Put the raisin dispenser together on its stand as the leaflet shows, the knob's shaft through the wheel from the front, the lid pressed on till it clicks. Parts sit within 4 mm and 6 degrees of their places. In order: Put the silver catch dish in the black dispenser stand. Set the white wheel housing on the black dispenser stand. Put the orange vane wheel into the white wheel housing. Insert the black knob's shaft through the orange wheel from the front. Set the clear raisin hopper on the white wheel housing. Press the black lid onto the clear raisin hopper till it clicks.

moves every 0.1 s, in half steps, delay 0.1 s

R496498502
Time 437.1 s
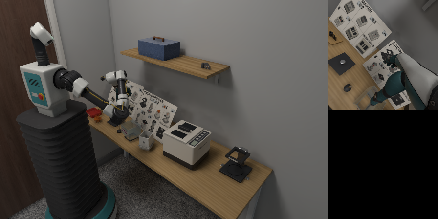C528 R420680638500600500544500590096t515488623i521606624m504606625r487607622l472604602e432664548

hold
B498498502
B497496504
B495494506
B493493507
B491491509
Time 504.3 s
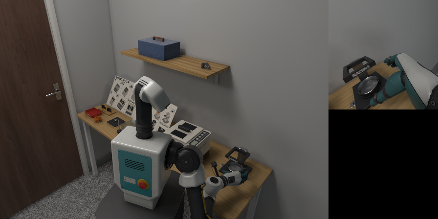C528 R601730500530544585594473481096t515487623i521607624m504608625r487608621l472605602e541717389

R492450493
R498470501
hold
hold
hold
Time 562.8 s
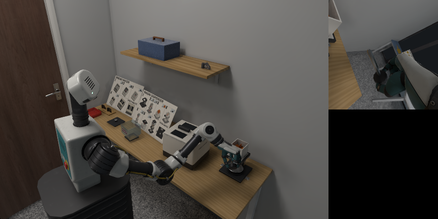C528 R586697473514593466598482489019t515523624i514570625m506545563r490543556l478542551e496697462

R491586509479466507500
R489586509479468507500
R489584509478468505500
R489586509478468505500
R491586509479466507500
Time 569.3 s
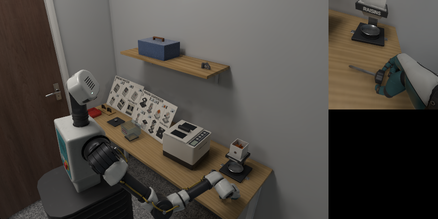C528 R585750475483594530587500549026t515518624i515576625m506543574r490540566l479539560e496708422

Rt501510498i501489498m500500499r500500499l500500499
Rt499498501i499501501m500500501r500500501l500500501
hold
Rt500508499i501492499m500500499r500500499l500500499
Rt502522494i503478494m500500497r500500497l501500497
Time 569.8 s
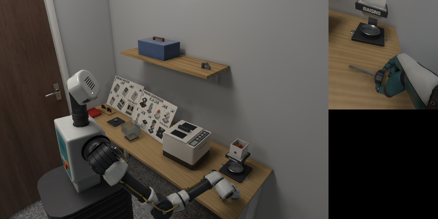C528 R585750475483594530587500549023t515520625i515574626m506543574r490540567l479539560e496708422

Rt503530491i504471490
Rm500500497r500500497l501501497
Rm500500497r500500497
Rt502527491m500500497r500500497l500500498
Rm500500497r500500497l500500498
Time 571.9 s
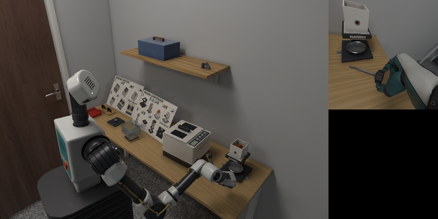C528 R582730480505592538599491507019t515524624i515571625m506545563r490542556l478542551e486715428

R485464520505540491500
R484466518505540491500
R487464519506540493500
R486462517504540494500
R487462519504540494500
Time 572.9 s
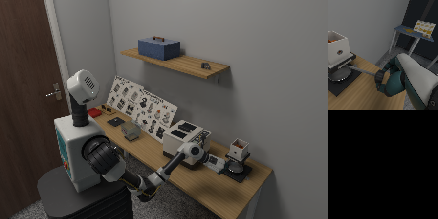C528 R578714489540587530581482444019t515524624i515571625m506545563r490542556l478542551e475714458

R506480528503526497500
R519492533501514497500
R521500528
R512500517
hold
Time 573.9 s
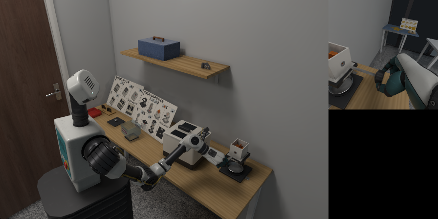C528 R581712496546585525571481432018t515524624i515571625m506545563r490542556l478542551e478709465

R500498500
hold
R498496501
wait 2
R502494504504500498500
R506494508506498499500
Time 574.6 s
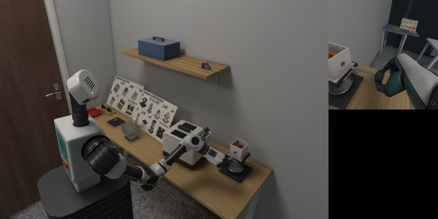C528 R582712496546585525571481432019t515524624i515571625m506545563r490542556l478542551e478709465

R509494511506496499500
R508494512506496499500
hold
hold
hold
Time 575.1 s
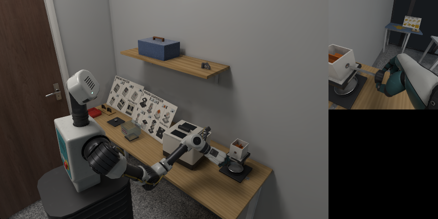C528 R583711498546584529572484433018t515524624i515571625m506545563r490542556l478542551e479708465

hold
hold
hold
R496494502
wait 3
R502498504t501527491r500501499
R509500509499500498500
R513500514
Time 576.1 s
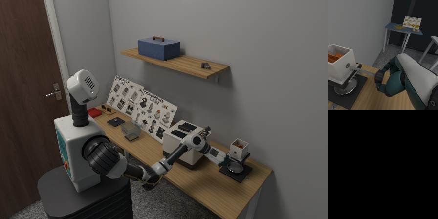C528 R584711498546584529572484433018t514524624i515571625m506545563r490542556l478542551e480708465

R512498517
R513496518
R517496523
R521498528
R525496531
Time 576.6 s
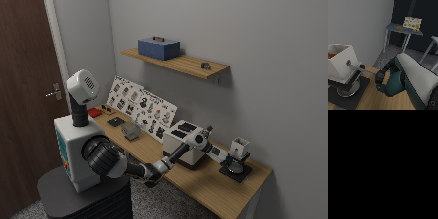C528 R587712502546584529572483433018t513524624i514571625m506545563r490543556l478542551e482705467

R525496531
R526496530
R526496528
R526494528t505524492i504478493
R520494526t505527491i504475491
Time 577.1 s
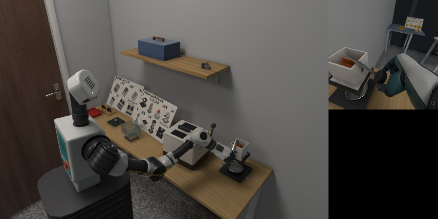C528 R594712509546584529572483433014t512526623i515567624m507545563r490543556l478542551e488698471

R516494521
R513496518
R514496518t504527491
R514498518
R512496517
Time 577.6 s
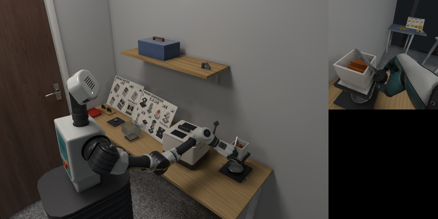C528 R599712514546584529572483433015t514526624i515567625m507545563r490543556l478542551e492691474

R505496511
hold
hold
hold
R491498495
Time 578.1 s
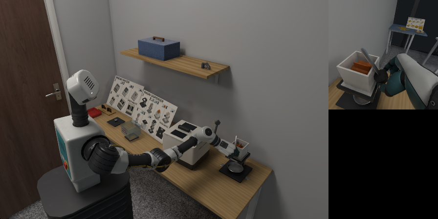C528 R601712516546584529572483433015t512526624i515567625m507545563r490543556l478542551e494688475

R479496483
R464498468
R452496456
R447498445496496502500
R449502440490492502500
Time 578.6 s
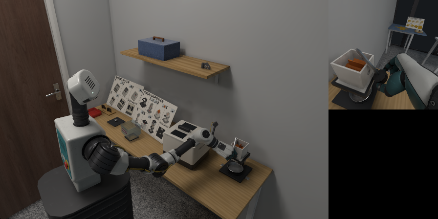C528 R596712511546584529572483433017t513525624i515568625m507545563r490543556l478542551e489696472

R466510449480484505500
R484518463475478507500
R495522474471474509500
R494524476469474509500
R494524476467474510500t503530490i505471490
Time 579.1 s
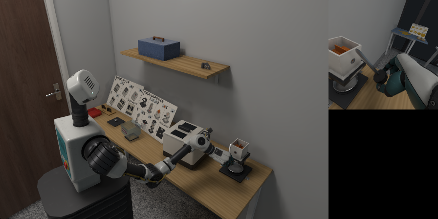C528 R589716500539589522582478447019t513523624i514569625m507545563r490543556l478542551e484706465

R494522476469474509500
R494524476469472509500
R495524478469472509500
R495522478469472509500
R496522477469472509500
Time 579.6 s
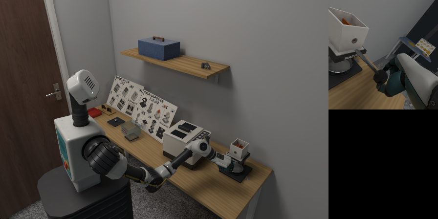C528 R587723493527596504593474475019t513524624i514570625m507545563r490543556l478542551e484708460

R495522478469472509500
R495522478469472509500
R493524479469472509500t502529491
R493524479469472509500
R493524479469472509500
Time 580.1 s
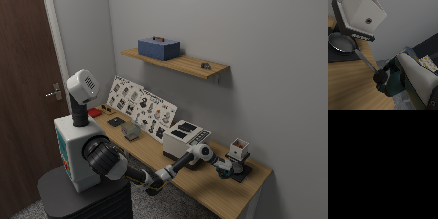C528 R586729487521597486598478501019t513524624i514570625m507545563r490543556l478542551e484709457

R492524477469474509500
R494526476470474507500
R495526478471472509500
R495526480471472509500t505530491
R494522481471474509500
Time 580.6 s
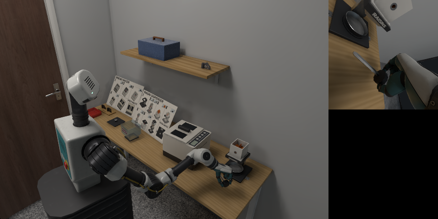C528 R585736481520592467596489527019t511523624i515569625m507545563r490543556l478542551e484711454

R493520484476480506500
R495512489485486505500
R498504495492492501500
hold
hold
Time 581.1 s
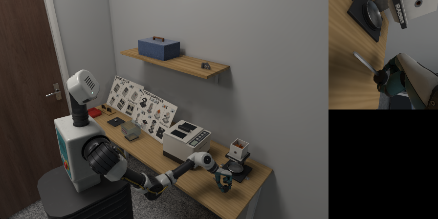C528 R585740477522586455590500543019t511523624i515569625m507545563r490543556l478542551e484711453

R496496500
hold
hold
R498516501501502502500
R500536500501506502500
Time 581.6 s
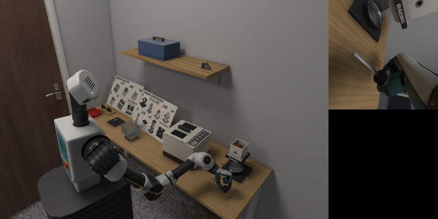C528 R585741477522586455590500543019t511523624i515569625m507545563r490543556l478542551e484712453

R498548501499506498500
R498540501496504495500t506530490
R495528502491502495500
R496512502489502494500
R497502503491500495500
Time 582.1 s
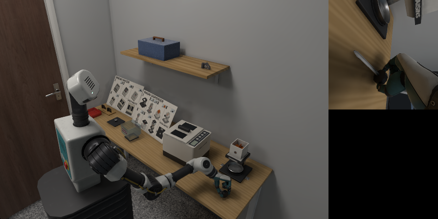C528 R585750477521585451592500540019t512523624i515569625m507545563r490543556l478542551e483712453

R498496501496500495500t504528491i504473491
R498496501499500498500t504526492i504475492
Rt502519495i503482495
Rt501506499i501494499
Rt500499500i500501500
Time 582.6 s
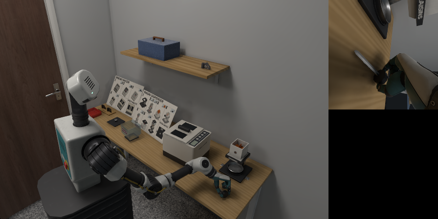C528 R585750477523583448592499539020t512522624i515570625m507545563r490543556l478542551e483712454

Rt500497500i500503500
Rt500496500i500505500
Rt502489500i500511500m500499505r500498504l501498502
Rt502492500i500508500m500499506r500499504l501497503
Rt502496500i500504500m500500506r500498507l500498505
Rm500500506
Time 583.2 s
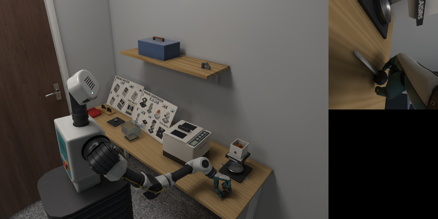C528 R585750477523583448592499539034t513513624i515580625m507544567r490541558l479540553e483712454

Rt501501500m500500505r500500504l500500502
Rt501496500i500504500m500499504r500500502l501500502
R497496499506500504500r500500502
R498494496514500507500m500500501r500500502l500500502
R499492494525498511500r500500502l500500502
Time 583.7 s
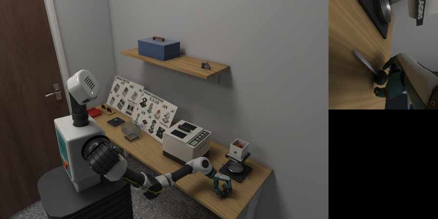C528 R585750477522583449592500539038t515510624i515583626m507543574r490541564l479539558e483712454

R499492492531498515500
R499492492536496517500
R499492494539496518500
R499494494539496518500
R501494493539498518500
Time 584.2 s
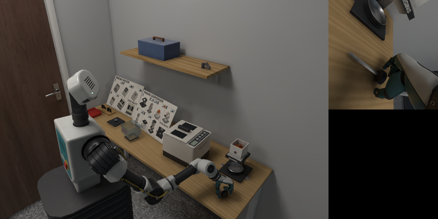C528 R585750477512595472591500541040t515509624i515584625m506544574r490541566l479539559e486713446

R499494494539498520500
R500494491539498520500
R500494491539496520500
R501496493539496518500
R499498494539498518500
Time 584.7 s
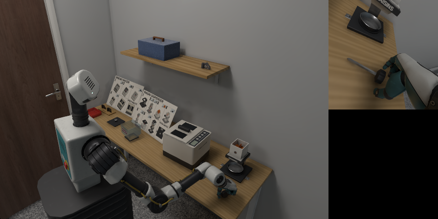C528 R585750476497600503590501544040t515509624i515584625m506544574r490541566l479539559e491712434

R498498495536498517500
R498498496529498516500
R499496498522498510500
R499496498513500505500
R497496499505500502500
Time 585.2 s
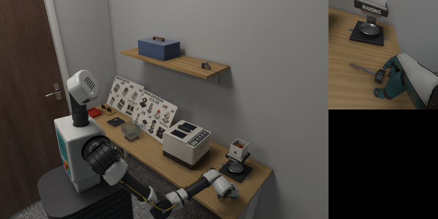C528 R585750476484594529589501546040t515509624i515584625m506544574r490541566l479539559e495709424

hold
hold
hold
R498496501499504498500t500503500i501497500
R497494503499508498500t500511499i501490499m500500498r500500498l500500498
R497494503499508498500t500510500i500490500m499500500r500499500l501500500
